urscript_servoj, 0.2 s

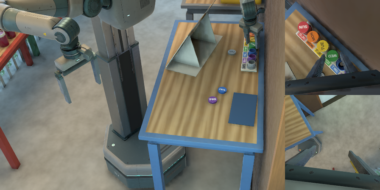R joints 6 110 0 116 111 -87 24, 410 -532 459, 0 0 -100, 0 -100 0, 128. L joints 63 78 -104 108 -124 63 -50, 411 572 55, 2 24 -97, 100 -8 0, 58. Torso joints 879. Base. Camera 1394 -998 1356, -59 44 -67, 67 73 -11
servoj([0.1016, 1.9250, 0.0029, 2.0191, 1.9363, -1.5145, 0.4201]) # right
rq_move(0) # right
servoj([1.0995, 1.3561, -1.8123, 1.8876, -2.1666, 1.0946, -0.8664]) # left
rq_move(139) # left
set_torso([0.879])
set_base([0.000, 0.000, 0.0000])

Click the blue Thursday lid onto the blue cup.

servoj([1.1076, 1.3614, -1.8076, 1.8983, -2.1609, 1.1072, -0.8692]) # left
set_base([0.000, 0.000, -0.0003])
